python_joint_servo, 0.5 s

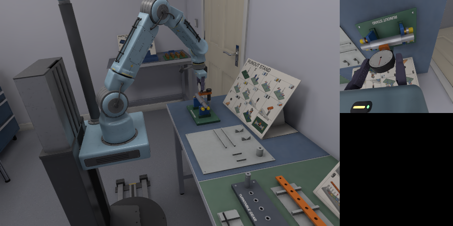R joints -17 32 12 103 -22 52 20, 513 223 173, 0 2 -100, 1 100 2, 59. Torso joints 536. Base. Camera 165 -891 611, 13 88 -46, 98 -19 -8
arm.servo_j([-0.302, 0.561, 0.209, 1.803, -0.377, 0.907, 0.350])
arm.gripper.move(0.059)
torso.move(0.536)
base.move(0.000, 0.000, 0.000)

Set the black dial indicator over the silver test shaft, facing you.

arm.servo_j([-0.305, 0.438, 0.225, 1.804, -0.385, 1.050, 0.303])
